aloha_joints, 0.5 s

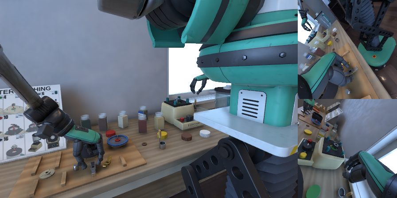R joints -61 139 14 77 -148 -45 -119, 539 -271 150, 12 24 -96, 42 87 26, 10, tips 15 35 124, 21 59 125, 4 60 125, -12 60 122, -27 62 109. L joints 5 99 -51 105 142 -46 -117, 243 396 32, -1 0 -100, -5 100 0, 15, tips 15 -26 125, 15 -68 126, 6 -44 75, -10 -40 66, -21 -39 60. Torso joints 338. Base. Camera -214 372 343, 90 -36 -24, -38 -92 -3
[0.088, 1.732, -0.899, 1.825, 2.476, -0.794, -2.044, 0.16, 0.015, -0.026, 0.125, 0.015, -0.068, 0.126, 0.006, -0.044, 0.075, -0.010, -0.040, 0.066, -0.021, -0.039, 0.060, -1.069, 2.431, 0.247, 1.349, -2.583, -0.790, -2.082, 0.10, 0.015, 0.035, 0.124, 0.021, 0.059, 0.125, 0.004, 0.060, 0.125, -0.012, 0.060, 0.122, -0.027, 0.062, 0.109, 0.338, 0.000, 0.000, 0.000]

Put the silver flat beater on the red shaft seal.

[0.085, 1.717, -0.890, 1.820, 2.449, -0.805, -2.040, 0.16, 0.015, -0.026, 0.125, 0.015, -0.068, 0.126, 0.006, -0.044, 0.074, -0.010, -0.040, 0.066, -0.021, -0.039, 0.059, -1.069, 2.431, 0.247, 1.349, -2.583, -0.789, -2.082, 0.10, 0.015, 0.035, 0.124, 0.021, 0.059, 0.125, 0.004, 0.059, 0.125, -0.012, 0.060, 0.122, -0.027, 0.061, 0.109, 0.338, 0.000, 0.000, 0.000]
